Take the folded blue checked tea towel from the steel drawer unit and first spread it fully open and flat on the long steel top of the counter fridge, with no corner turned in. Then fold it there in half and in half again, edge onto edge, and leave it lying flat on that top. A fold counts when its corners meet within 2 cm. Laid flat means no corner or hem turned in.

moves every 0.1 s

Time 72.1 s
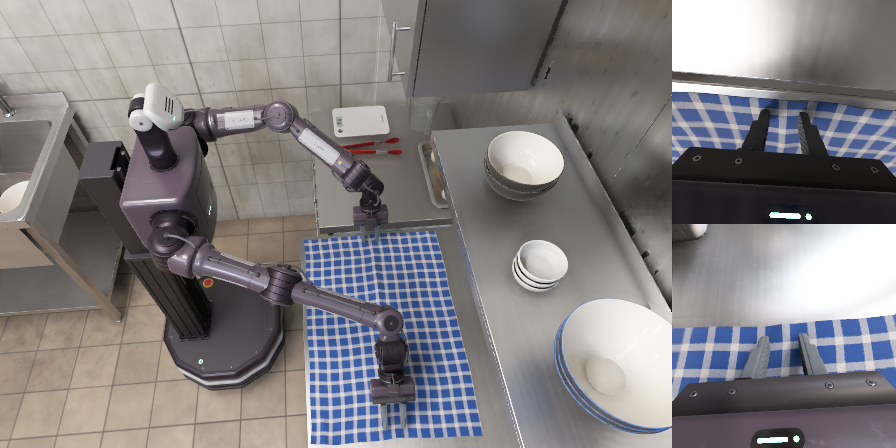C554 R535827323505571430400500493034e462762395 L527828473502596472600500507034e457736526

R495501502500500500509
R494500502501500500490
hold
hold
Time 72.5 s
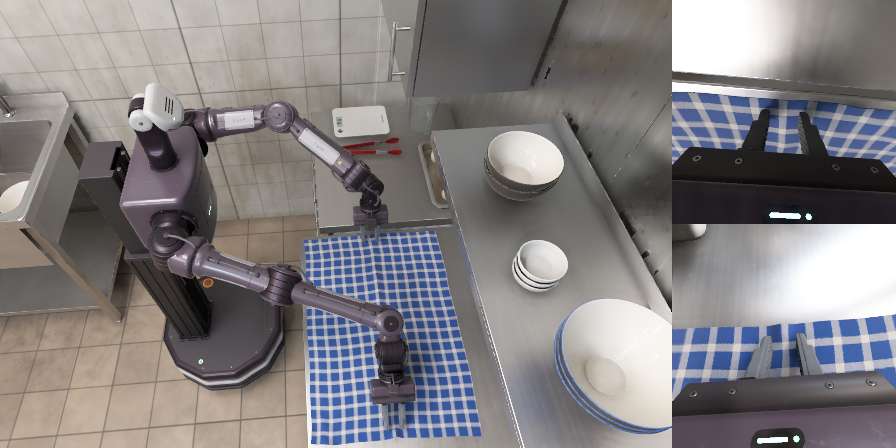C554 R535827323505572431400500493025e462761395 L527828473502596473600500507034e457736526

R495500502500500500506
hold
hold
hold
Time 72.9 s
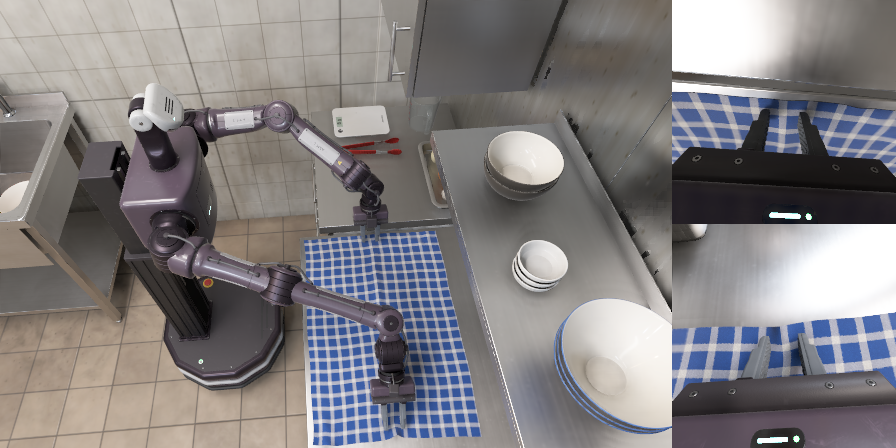C554 R535827323505572430400500493034e462762395 L527828473502596473600500507034e457736526

hold
hold
R494501502
R495501502500499501490 L498501501500499500490
R495501502501499501490 L498501501500499500490
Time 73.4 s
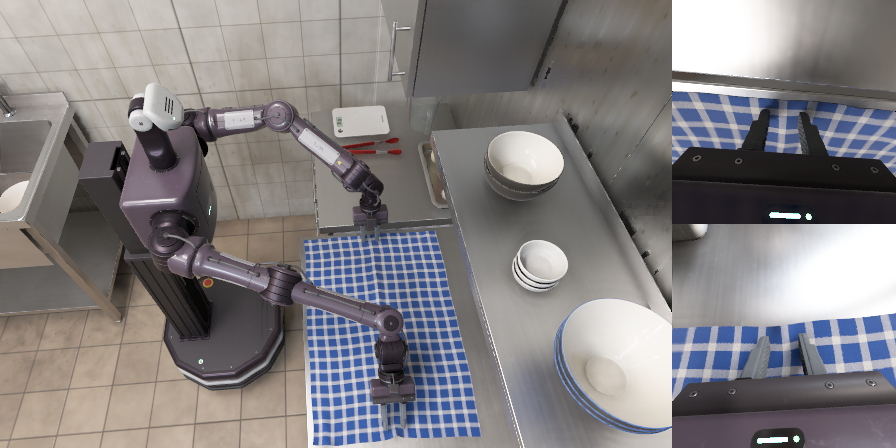C554 R535827323505571430400500492034e462762395 L526828473502596473600500508034e457736526

R495501502501500500490 L498501501500500500490
hold
L499500501500500500490
R494501502500500500490 L499500501500500500490
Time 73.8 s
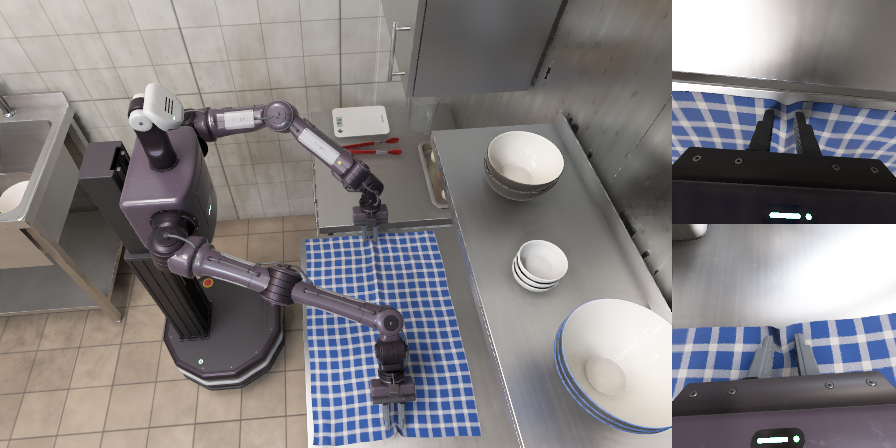C554 R535827323505572430400500493024e462762396 L527828473502596473600500507023e457736526

R494501502500500500490 L499501501500500500490
R494501502501500500490e500505502 L498501500500500500491
R494501502501500501490 L498500500500500500493
R494501502500500501493 L498501501500500500493
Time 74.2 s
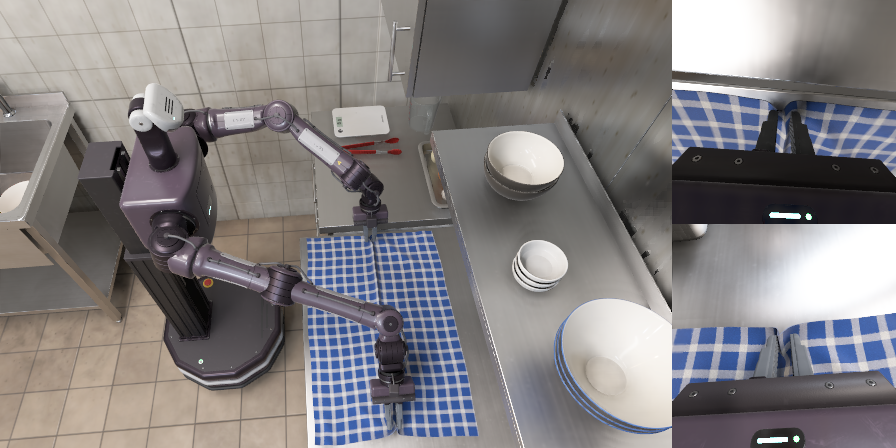C554 R535827323505572430400500492015e462763396 L527828473503596473600500508013e457736526

R495501502500500500493 L498501501500500500493
R495501502501500500493
L498501501500500500495
R494501502500500501495
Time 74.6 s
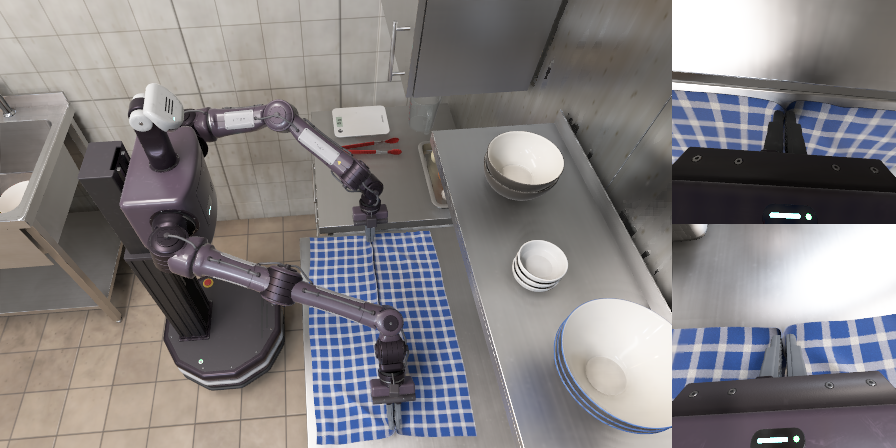C554 R535827323505572431400500493002e462763396 L526828473503596473600499507002e457736526

R494501502
hold
hold
hold
R495486500500503497500e499481489 L498486501500500496500
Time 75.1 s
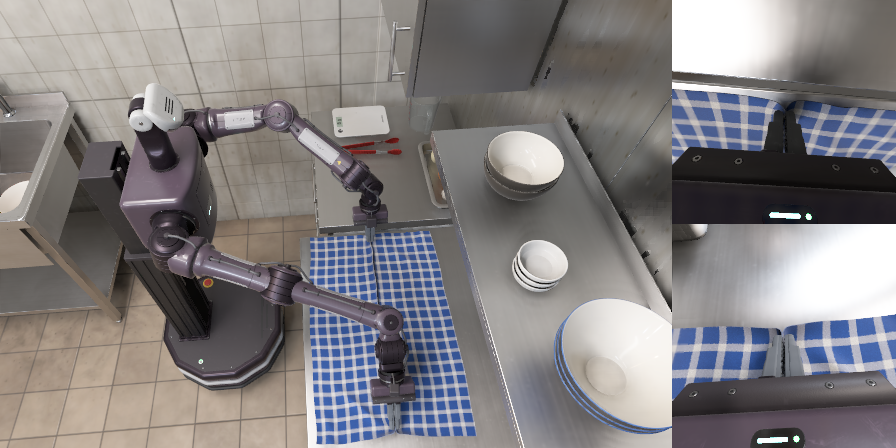C554 R535827323505571430400500492002e462763396 L527828473503596473600499507002e457736526

R495472499500505494500e495463475 L498471501501500491500
R494464500501503492500e488457463 L498464502501500490500
R494467502501500492500e484467464 L496468501501500491500
R496468502501499490500e479474467 L497468501501500490500
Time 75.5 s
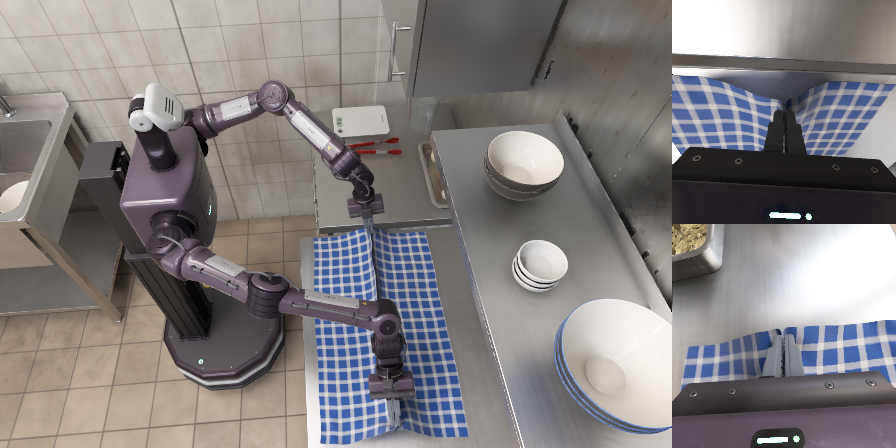C554 R534813323512571431401513496002e456744380 L526813473518595475598484507002e454725534

R499464501501499486500e474476466 L499464502501500487500
R500458501501498483500e469479465 L499459502501501485500
R499454501501498482500 L498455502501501484500
R498453501501499481500 L498452501501500483500
